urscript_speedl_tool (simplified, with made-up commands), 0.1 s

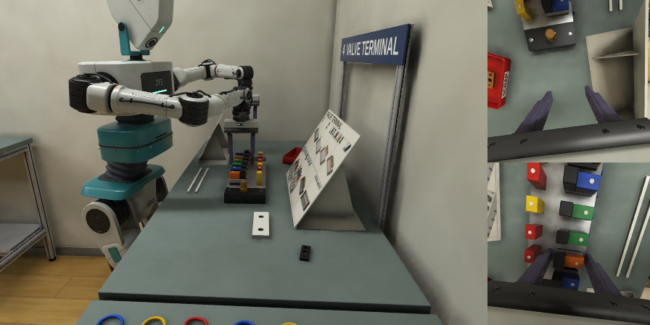R -12 395 1200, 0 100 0, -100 0 7, 72. L 4 328 1439, 0 100 0, -100 0 7, 72. Base. Camera 454, 0 32 95, 100 1 0

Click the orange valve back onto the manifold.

right: speedl(in_tool([0.000, 0.000, -0.036, 0.00, 0.00, 0.00]), a=5)
right: rq_move(112)
left: speedl(in_tool([0.000, 0.000, 0.000, 0.00, 0.00, 0.00]), a=5)
left: rq_move(111)
set_base([0.000, 0.000, 0.00])
